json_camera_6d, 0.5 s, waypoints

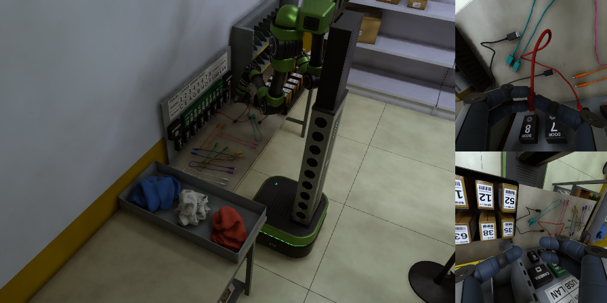R 314 -534 2361, -31 89 32, -20 26 -94, 24, tips 0 -21 129, 12 20 131, -12 20 131. L 91 -306 2346, 2 58 81, -82 47 -32, 3, tips 0 11 127, 12 -10 130, -12 -9 130. Base. Camera 1490, 1 -74 -67
{"right": {"position": [0.314, -0.534, 2.361], "rotation": [0.927, 0.362, -0.099, -0.204, 0.265, -0.942], "gripper": 0.024, "thumb": [0.000, -0.021, 0.129], "index": [0.012, 0.020, 0.131], "middle": [-0.012, 0.020, 0.131]}, "left": {"position": [0.091, -0.306, 2.346], "rotation": [0.565, 0.664, -0.490, -0.825, 0.469, -0.316], "gripper": 0.003, "thumb": [0.000, 0.011, 0.127], "index": [0.012, -0.010, 0.130], "middle": [-0.012, -0.009, 0.130]}, "base": [0.000, 0.000, 0.000]}

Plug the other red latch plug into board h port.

{"right": {"position": [0.314, -0.534, 2.361], "rotation": [0.927, 0.361, -0.099, -0.204, 0.265, -0.942], "gripper": 0.024, "thumb": [0.000, -0.021, 0.129], "index": [0.012, 0.020, 0.131], "middle": [-0.012, 0.020, 0.131]}, "left": {"position": [-0.018, -0.338, 2.330], "rotation": [0.824, 0.448, -0.346, -0.566, 0.653, -0.504], "gripper": 0.000, "thumb": [0.000, 0.004, 0.123], "index": [0.012, -0.003, 0.126], "middle": [-0.012, -0.002, 0.126]}, "base": [0.000, 0.000, 0.000]}
